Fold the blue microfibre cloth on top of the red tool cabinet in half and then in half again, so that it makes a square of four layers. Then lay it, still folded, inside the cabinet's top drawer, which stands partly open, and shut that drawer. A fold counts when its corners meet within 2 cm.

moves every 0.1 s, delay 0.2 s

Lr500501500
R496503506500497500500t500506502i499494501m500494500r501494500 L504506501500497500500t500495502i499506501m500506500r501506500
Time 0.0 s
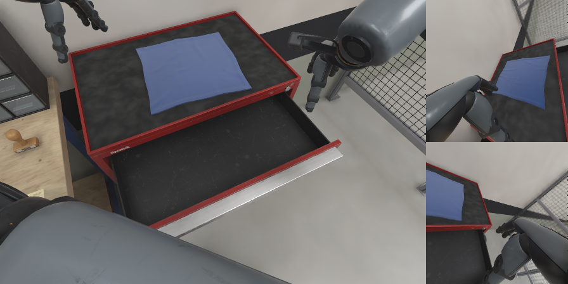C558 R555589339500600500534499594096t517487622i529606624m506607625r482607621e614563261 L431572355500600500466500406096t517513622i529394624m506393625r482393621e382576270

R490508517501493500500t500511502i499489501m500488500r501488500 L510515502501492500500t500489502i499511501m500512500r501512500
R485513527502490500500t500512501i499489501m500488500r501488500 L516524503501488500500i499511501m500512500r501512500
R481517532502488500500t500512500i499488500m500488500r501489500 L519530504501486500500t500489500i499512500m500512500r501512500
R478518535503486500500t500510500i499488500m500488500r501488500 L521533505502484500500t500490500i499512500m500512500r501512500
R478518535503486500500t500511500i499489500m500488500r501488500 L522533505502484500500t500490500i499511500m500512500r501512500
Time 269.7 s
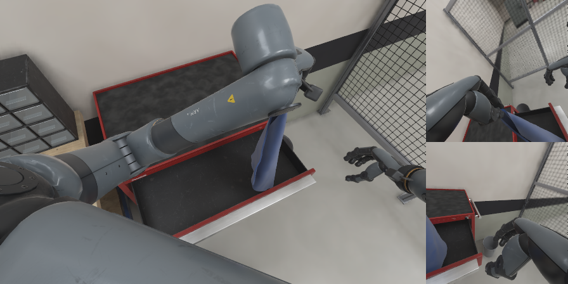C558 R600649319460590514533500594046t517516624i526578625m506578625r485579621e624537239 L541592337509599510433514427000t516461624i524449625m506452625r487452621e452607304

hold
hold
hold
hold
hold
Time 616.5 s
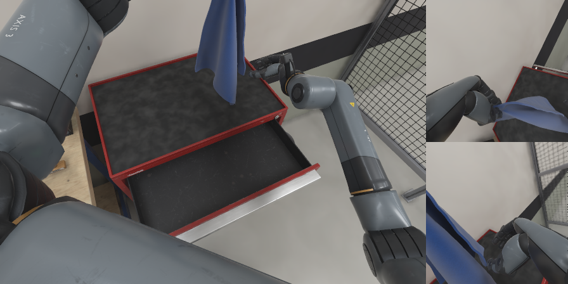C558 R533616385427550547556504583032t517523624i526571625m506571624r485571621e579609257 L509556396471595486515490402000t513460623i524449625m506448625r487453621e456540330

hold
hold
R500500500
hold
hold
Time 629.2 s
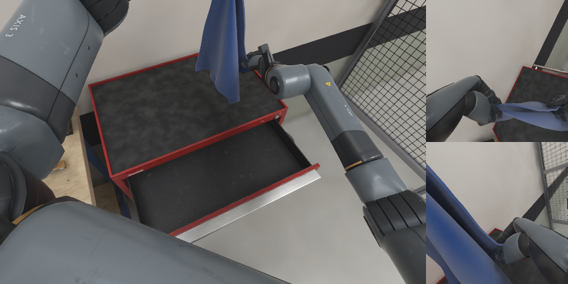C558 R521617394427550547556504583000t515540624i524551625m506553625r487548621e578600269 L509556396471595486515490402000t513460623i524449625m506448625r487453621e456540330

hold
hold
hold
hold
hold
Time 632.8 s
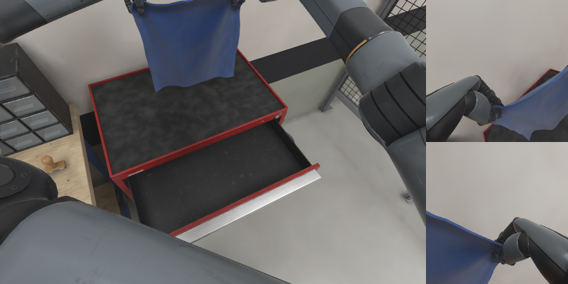C558 R513581417481587545491453588000t515541624i524552625m506553625r487548621e562556294 L452579401504600508528507404000t513459623i524449625m506448625r487453621e397551306

hold
hold
hold
hold
hold
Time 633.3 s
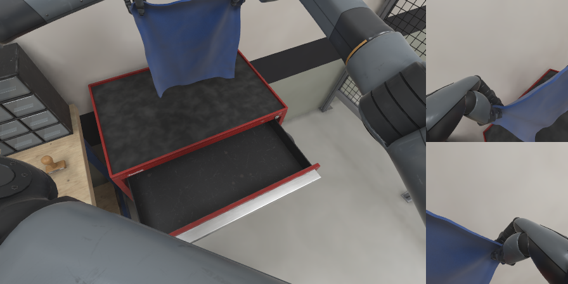C558 R513581417480587545491453588000t515541624i524552625m506553625r487548621e561556294 L452579401504600508528507404000t513459623i524449625m506448625r487453621e397551306

hold
hold
hold
hold
hold
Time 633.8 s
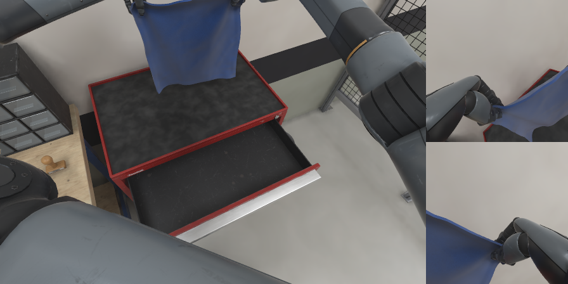C558 R514581417480587545491453588000t515541624i524552625m506553625r487548621e561556294 L452579401504600508528507404000t513459623i524449625m506448625r487453621e397551306

hold
hold
hold
hold
hold
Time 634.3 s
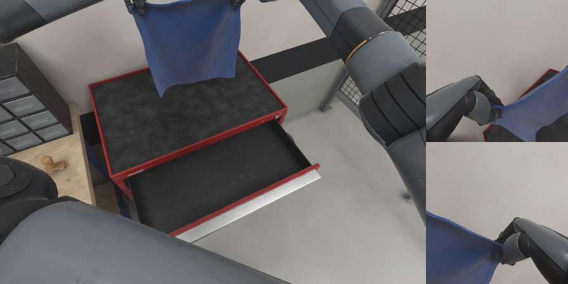C558 R514581417480587545491453588000t515541624i524552625m506553625r487548621e562556294 L452579401504600508528507404000t513459623i524449625m506448625r487453621e397551306

hold
hold
hold
hold
hold
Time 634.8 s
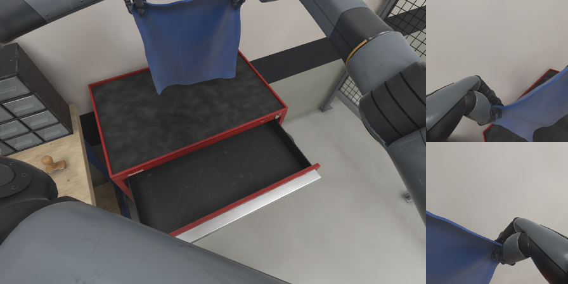C558 R514581417480587545491453588000t515541624i524552625m506553625r487548621e562556294 L452579401504600508528507404000t513459623i524449625m506448625r487453621e397551306

hold
hold
hold
hold
hold
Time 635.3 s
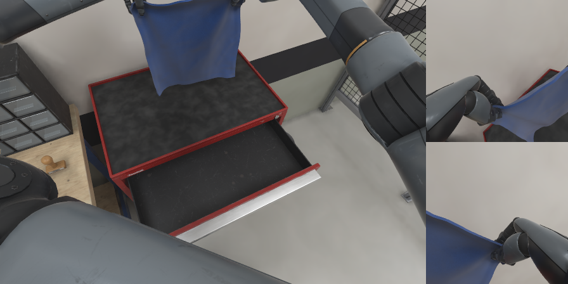C558 R514581417480587545491453588000t515541624i524552625m506553625r487548621e562556294 L452579401504600508528507404000t513459623i524449625m506448625r487453621e397551306

hold
hold
hold
hold
hold
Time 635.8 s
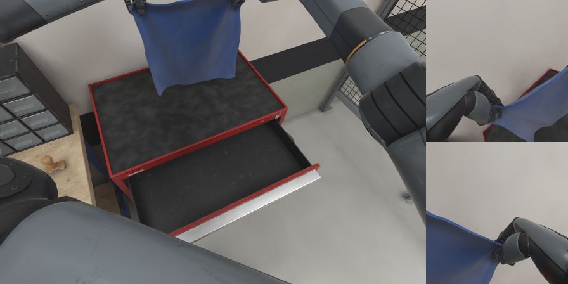C558 R514581417480587545491453588000t515541624i524552625m506553625r487548621e561556294 L452579401504600508528507404000t513459623i524449625m506448625r487453621e397551306

hold
R500506500 L500507500
R500514500 L500514499
R501521499499500499500 L500521498
R501524496497500498500 L501523496
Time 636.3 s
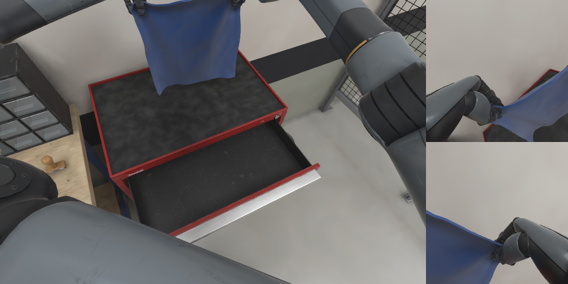C558 R513582417480587545491453588000t515541624i524552625m506553625r487548621e561557294 L452580401504600508528507404000t513459623i524449625m506448625r487453621e397551306

R502523489496501497500 L503523489499500501500
R504520482495501496500 L505520482498500501500
R507518478494501496500e524503495 L507518477498500501500e495497493
R507517476494501496500e523501495 L508517475498500501500
R507517475494501496500 L507516476498500501500
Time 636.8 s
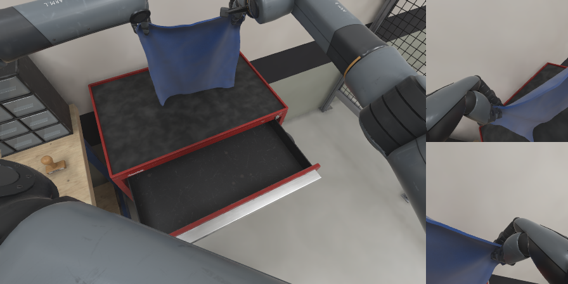C558 R515594413485590540491458590000t515541624i524552625m506553625r487548621e565561292 L453592397503600506528505404000t513459623i524449625m506448625r487453621e395554303

R506517476494501497500 L507517476497500501500
R505515477495501497500 L506516476
R506515476495500496500 L507515476498500501500
R506514475496500497500 L507514475
R507513475497501498500 L507513475
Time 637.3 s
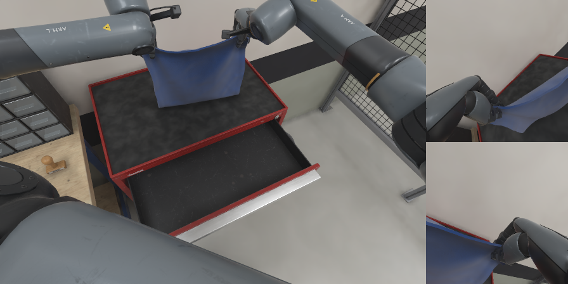C558 R518604400492595531490468594000t515541624i524552625m506553625r487548621e577563289 L457601384502600503528503404000t513459623i524449625m506448625r487453621e392553300

R507511477497501498500 L507512476499501500500
R506510479497500498500 L506510479
R504510482497500499500 L505509482498500500500
R504508484 L505508484
R504506486498500499500 L504507486499500501500
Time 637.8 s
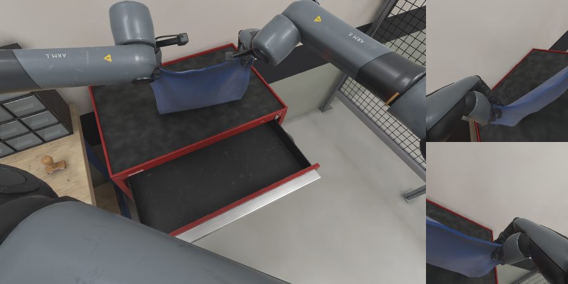C558 R522611387496596526490473596000t515541624i524552625m506553625r487548621e587565285 L461608371501600502527501404000t513459623i524449625m506448625r487453621e390553297

R503505488 L503505488
R502503493 L502503492
hold
hold
hold
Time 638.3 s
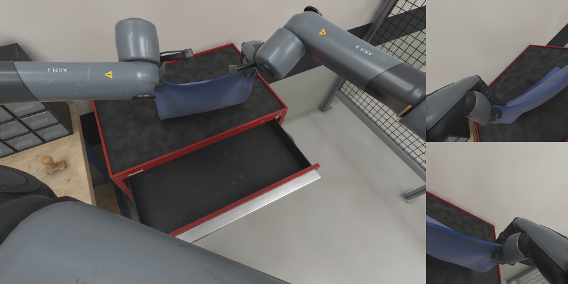C558 R524614380497597524490476596000t515541624i524552625m506553625r487548621e591566282 L463612364500600500527500404000t513459623i524449625m506448625r487453621e389554296

hold
L501499500
R500499499
hold
hold
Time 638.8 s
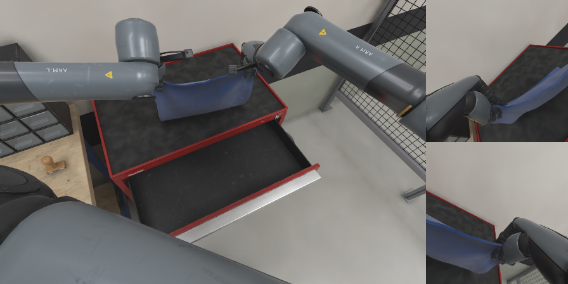C558 R524614380497597524490476597000t515541624i524552625m506553625r487548621e591566282 L463612364500600500527500404000t513459623i524449625m506448625r487453621e389554296

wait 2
R500501500 L500501500
R500505500e499508500 L500505499e500503500
R500513499e500516500 L500513499e500511500
R500521499e500521500 L500521500e500520500
R500525500e499522500 L500525500e500523500
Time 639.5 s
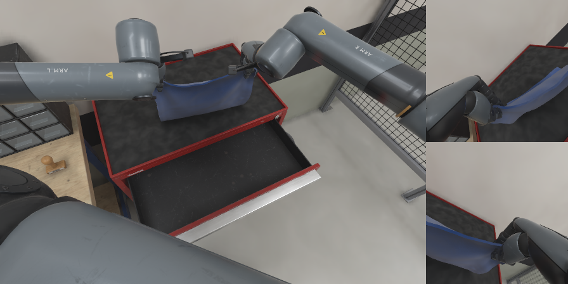C558 R524614380497597524490476596000t515541624i524552625m506553625r487548621e591567282 L463612364500600500527500404000t513459623i524449625m506448625r487453621e389554296

R500523501e499520500 L500523500e500521500
R500520500e499519500 L500520500e500519500
R500516499e500517500 L500516500e500517500
R500512499e501515501 L500512499e500514499
Re501509501 Le500508499
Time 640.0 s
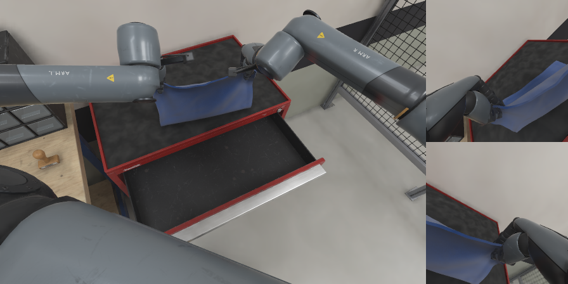C558 R524616380497597524490476597000t515541624i524552625m506553625r487548621e591568282 L463614364500600500527500404000t513459623i524449625m506448625r487453621e390554296

R500501500
L500499500
hold
hold
hold
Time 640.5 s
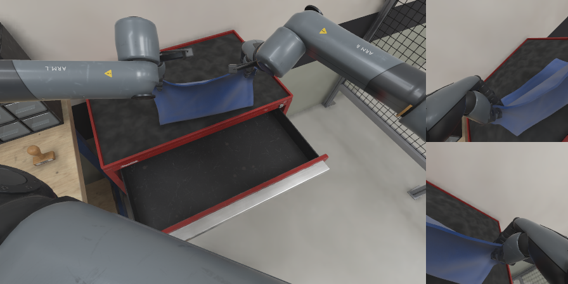C558 R524614380497597524490476597000t515541624i524552625m506553625r487548621e591566282 L463611364500600500527500404000t513459623i524449625m506448625r487453621e389553296

L500500500
R500499500e500502500 Le500501499
Re501505501 L500499500e499503499
Re501507501 Le499505499
Re501508501 Le499507499
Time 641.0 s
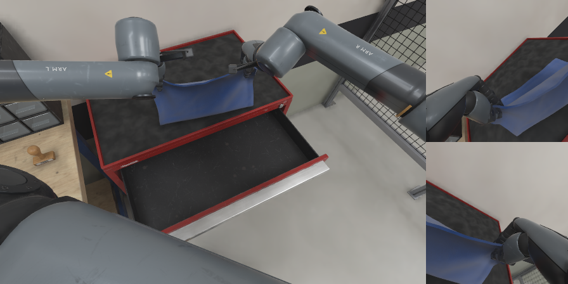C558 R524614380497597524490476597000t515541624i524552625m506553625r487548621e591567282 L463611364500600500527500404000t513459623i524449625m506448625r487453621e389553296

Re501509501 Le499508499
Re501510501 L500500500e500509499
Re501509501 Le500508499
R500500500e501508501 L500500500e500508499
Re500506501 Le500506499
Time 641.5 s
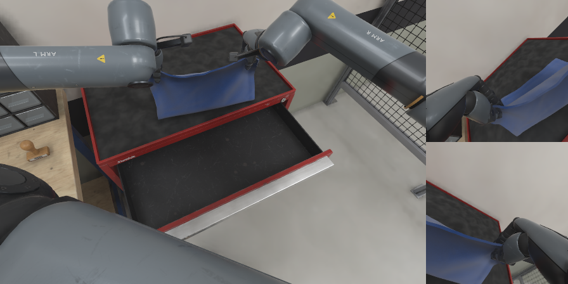C558 R524605380497597524490476597000t515541624i524552625m506553625r487548621e592563282 L463603364500600500527500404000t513459623i524449625m506448625r487453621e389549295

Re500504501 Le500503499
hold
hold
hold
hold
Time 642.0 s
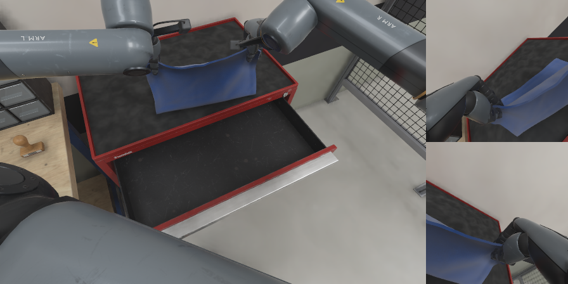C558 R524600380497597524490476597000t515541624i524552625m506553625r487548621e592560283 L463597364500600500527500404000t513459623i524449625m506448625r487453621e389545295

hold
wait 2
R497509504502499500500 L497510506
R495518510504499500500 L494519513
R494522513504499500500 L493524517
R493523514505499500500 L492525518
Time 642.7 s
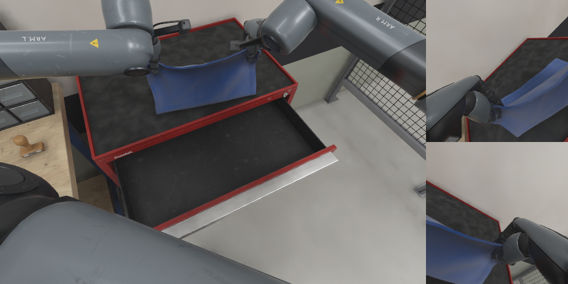C558 R523601381497597525490475596000t515541624i524552625m506553625r487548621e592561283 L462599365500600500527500404000t513459623i524449625m506448625r487453621e389546295

R493523514505498501500 L492525516
R494522514505498501500 L493524515
R495521513506498501500 L493523516
R495522514506499501500 L493523517
R495522516506499501500 L494523518
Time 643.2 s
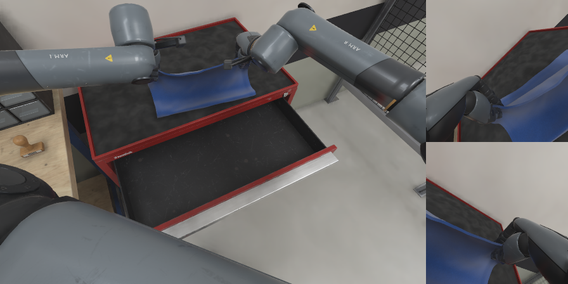C558 R520613389495594533487467593000t515541624i524552625m506553625r487548621e586567285 L458612374500600499527499404000t513459623i524449625m506448625r487453621e390554297

R495521517505498501500 L495523518501499500500
R496521516505498500500 L495522517
R497519514505499500500 L496520516
R497515511504499501500 L496516513
R498511509503499501500 L498511509
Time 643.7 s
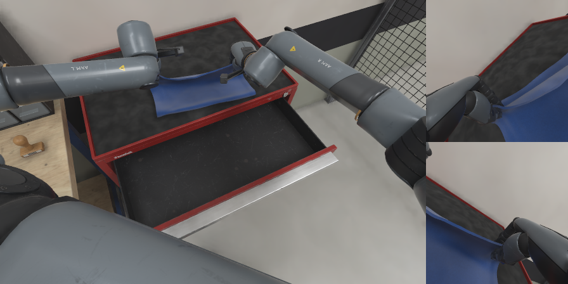C558 R517625398493591542485458589000t515541624i524552625m506553625r487548621e577572286 L455624384500600500528500404000t513459623i524449625m506448625r487453621e394563300

R499506505502500500500 L499506505
hold
hold
hold
hold
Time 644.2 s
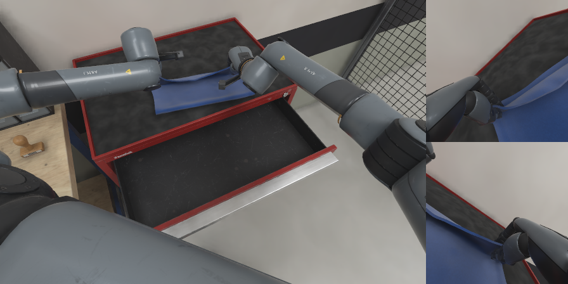C558 R516630402492589546484454587000t515541624i524552625m506553625r487548621e572575287 L454630389500600500528500404000t513459623i524449625m506447625r487453621e396567302

hold
Rt506535481i498478489m500489494r500501500 Lt508467483i498520490m500510494r500498500
Rt504520490i499492496m500497496r499507501 Lt505484493i500506497m500499498r499489501
Rt502497498i501507499m500509499r498517502 Lt504511500i501485501m500485500r498479501
Rt501486499i501515500m500512499r498517500 Lt503525501i502478500m500481500r498477500
Rt502484500i502518500m500513500r499513500 Lt504528501i502474499m500483500r499485499
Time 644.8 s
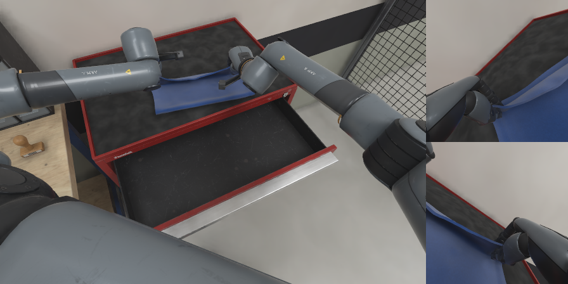C558 R516630402492589546484454587000t515541624i524552625m506553625r487550621e572575287 L454630389500600500528500404000t513459623i524448625m506446625r487450621e396567302

Rt501486501i501512500r499506499 Lt501518500i502484499m500487500r499491499
Rt500495501i500503500m500503501 Lt500506500m500493500r499493499
Li500499500m500497500
Ri500498500 Lt500499500i500501500r500497500
hold
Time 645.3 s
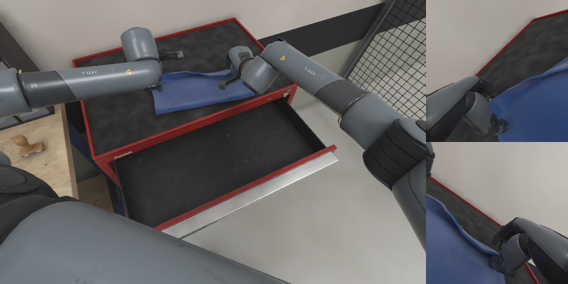C558 R516630402492589546484454587026t517526623i526569625m506568624r486567621e572575287 L454630389500600500528500404045t517485624i526422625m506423625r485426621e395567302

hold
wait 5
R500499500 L500501500
R499496501 L499501501
R499495504501500500500 L499501504
R498497506 L498501507
